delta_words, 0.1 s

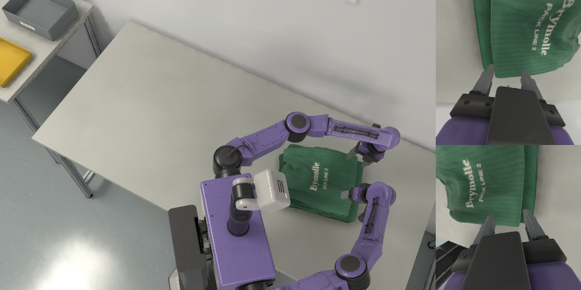R 529 1620 598, -18 94 30, 96 23 -13, 63. L 570 1620 760, -26 97 4, -90 -25 36, 61. Base. Camera 2582, 0 89 45, 100 -1 0

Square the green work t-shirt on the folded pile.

R right 4 down 11 away 4 tipnear 1 cw 5 tipleft 3 close 3 L right 3 down 11 near 6 tipaway 3 ccw 5 tipleft 1 B500500500
